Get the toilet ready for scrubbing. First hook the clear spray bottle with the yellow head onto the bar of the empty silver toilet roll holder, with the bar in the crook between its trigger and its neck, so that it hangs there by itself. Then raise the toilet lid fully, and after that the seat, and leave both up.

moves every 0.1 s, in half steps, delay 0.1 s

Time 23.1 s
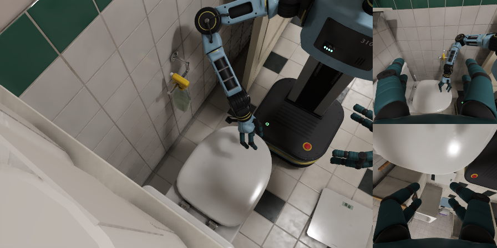C567 R550795350537582455545527585056t519464631i519536631m481536631r481464631e507707433 L582667308419527552555505584112t519566631i519434631m481434631r481566631e673708302

R525528476
hold
hold
hold
R500500500498500499500
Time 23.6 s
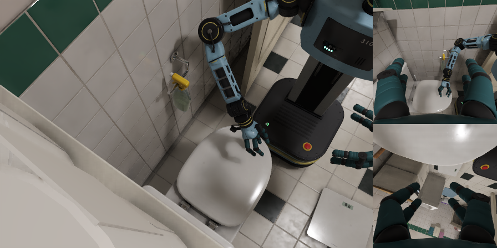C567 R556800345546572447546531583056t519464631i519536631m481536631r481464631e509715430 L582667308419527552555505584112t519566631i519434631m481434631r481566631e673708302

hold
hold
hold
hold
R520492504494504495500
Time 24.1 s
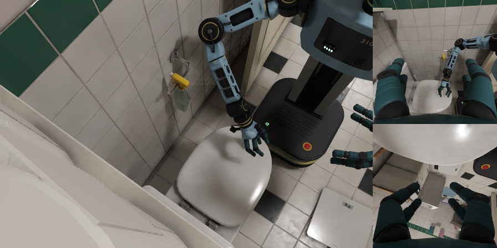C567 R556801344546571447546532583056t519464631i519536631m481536631r481464631e509715431 L582667308419527552555505584112t519566631i519434631m481434631r481566631e673708302

R542486506486506489500
R565478509478512479500
R581472512472516474500
R587476520468522476500
R586482531469526485500
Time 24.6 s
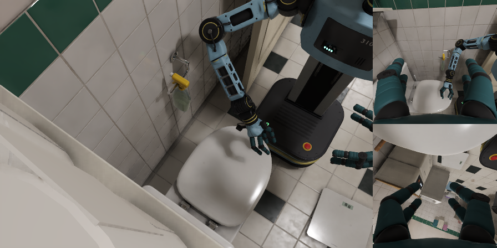C567 R566797345549560437555535576056t519464631i519536631m481536631r481464631e511720436 L582667308419527552555505583112t519566631i519434631m481434631r481566631e672708302

R563500543477528502500
R531520554491530521500
R497538560505528535500
R479548560513526544500
R470550558517522545500e505510494
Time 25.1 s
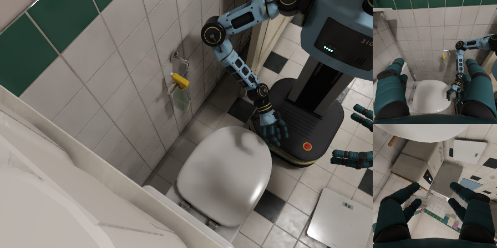C567 R575798352535553423565546561056t519464631i519536631m481536631r481464631e511720434 L582667308419527552555505584112t519566631i519434631m481434631r481566631e672708302

R467552556519522546500e511524509
R470550556519522546500e517534511
R470550556517522545500e520536501
R471548554517522545500
R470550553517522545500
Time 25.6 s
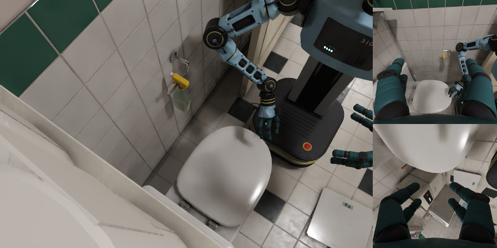C567 R568808363505568427558558557056t519464631i519536631m481536631r481464631e513724434 L582667308419527552555505584112t519566631i519434631m481434631r481566631e672708302

R471548551517522545500
R469550550516522544500
R469558547516522544500
R470568540514520540500
R473578524510516532500
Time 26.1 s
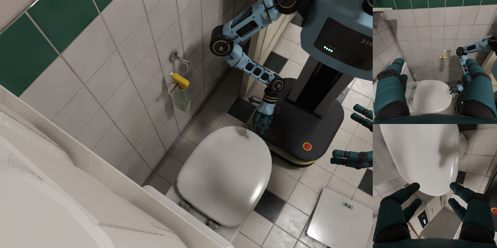C567 R561819374474573436547567557056t519464631i519536631m481536631r481464631e519732431 L582667308419527552555505584112t519566631i519434631m481434631r481566631e672708302

R478584508506512521500
R483578496
R488564493
R492544494e521516484
R497526495
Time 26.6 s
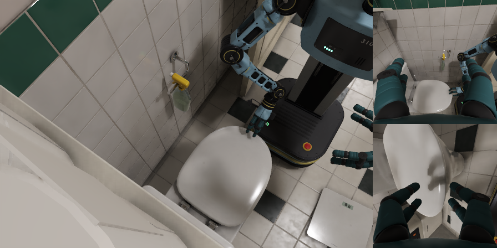C567 R556834376458570442541571557056t519464631i519536631m481536631r481464631e529742428 L582667308419527552555505584112t519566631i519434631m481434631r481566631e672708302

hold
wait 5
R499500502
hold
hold
R492500491
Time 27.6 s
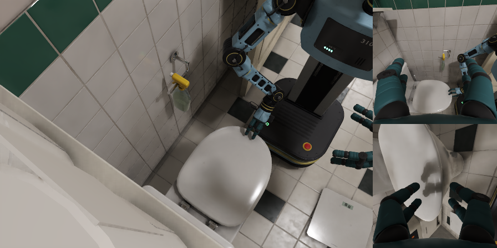C567 R556838375458571443542571557056t519464631i519536631m481536631r481464631e530743426 L582667308419527552555505584112t519566631i519434631m481434631r481566631e672709302

R482502480
R477500471
R478494469
R485476477
R489456486
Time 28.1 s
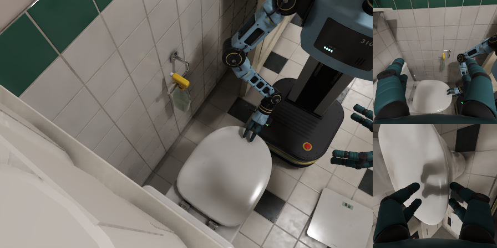C567 R552837371458571443542571557056t519464631i519536631m481536631r481464631e529741425 L582667308419527552555505584112t519566631i519434631m481434631r481566631e672709302

R490430487500500500500
R487408481501500498500i500496499m500495499
R479386472504500498500i500494499e441434506
R474368463505500497500i500492499m500491499e437422505
R470356458505500497500i500490500m500490500e438416506
